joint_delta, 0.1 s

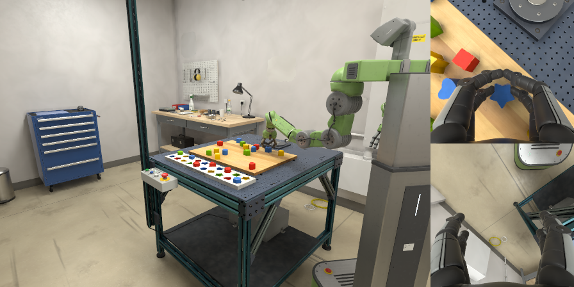R joints 24 -21 96 39 116 152 2, 451 -365 89, 0 0 -100, 0 100 0, 126, tips 18 -74 147, 18 74 147, -18 74 147, -18 -74 147. L joints 21 7 58 47 48 -103 91, 656 349 65, 49 -10 -87, -20 -98 -1, 0, tips 18 7 143, 18 -5 142, -18 -20 147, -18 21 146. Torso joints 647. Base. Camera -969 904 523, 96 -11 -25, -11 -99 -1

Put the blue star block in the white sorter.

L500501511498506486510500t500496498i500505497m500519493r500482493 B500500500
